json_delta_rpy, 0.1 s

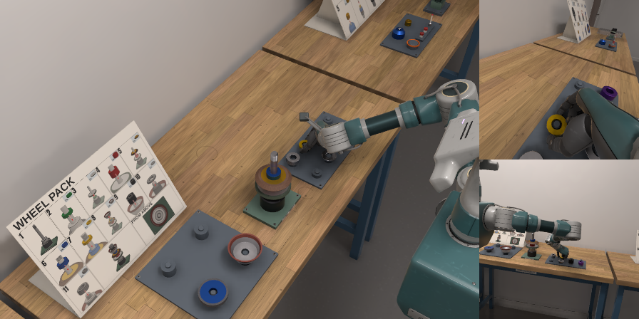R 590 -392 22, 48 10 -87, 22 -98 0, 24, tips 15 18 124, 15 72 125, 6 43 74, -10 40 66, -21 39 59. Base. Camera 32 709 1244, 41 -55 -73, -81 -58 -2

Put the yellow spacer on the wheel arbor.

{"arm": {"grip": 0.07, "thumb": {"thumb_x": 1.0, "thumb_y": 4.0, "thumb_z": -0.8}, "index": {"index_x": 0.9, "index_y": -3.9, "index_z": -0.8}, "middle": {"middle_x": 0.0, "middle_y": 1.0, "middle_z": -2.2}, "ring": {"ring_x": 0.0, "ring_y": 0.2, "ring_z": -1.4}, "little": {"little_x": -0.3, "little_y": 0.1, "little_z": -1.0}}}
